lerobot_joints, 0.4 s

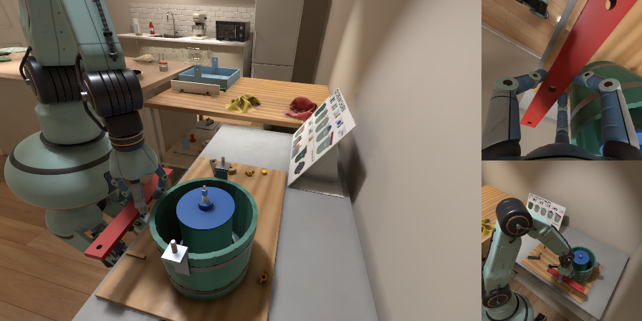R joints 39 15 131 10 28 -38, 264 -224 923, 0 0 -100, 99 -16 0, 41, tips 0 -35 147, 21 14 145, -21 14 145. Torso joints 280. Base. Camera 496 -586 1295, -3 83 -56, 100 6 4
{"j1.pos": 38.7, "j2.pos": 14.9, "j3.pos": 131.2, "j4.pos": 9.9, "j5.pos": 28.2, "j6.pos": -38.0, "grip.pos": 29, "thumb_x.pos": 0.0, "thumb_y.pos": -34.7, "thumb_z.pos": 146.6, "index_x.pos": 21.5, "index_y.pos": 14.3, "index_z.pos": 145.0, "middle_x.pos": -21.1, "middle_y.pos": 14.0, "middle_z.pos": 145.0, "t1.pos": 280.0, "forward.pos": 0.0, "left.pos": 0.0, "turn_left.pos": 0.0}

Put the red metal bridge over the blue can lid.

{"j1.pos": 38.1, "j2.pos": 5.2, "j3.pos": 123.2, "j4.pos": 5.8, "j5.pos": 45.9, "j6.pos": -32.2, "grip.pos": 18, "thumb_x.pos": 0.0, "thumb_y.pos": -21.5, "thumb_z.pos": 143.1, "index_x.pos": 21.1, "index_y.pos": 5.7, "index_z.pos": 143.6, "middle_x.pos": -20.7, "middle_y.pos": 5.3, "middle_z.pos": 143.4, "t1.pos": 280.0, "forward.pos": -0.2, "left.pos": -0.2, "turn_left.pos": 0.0}
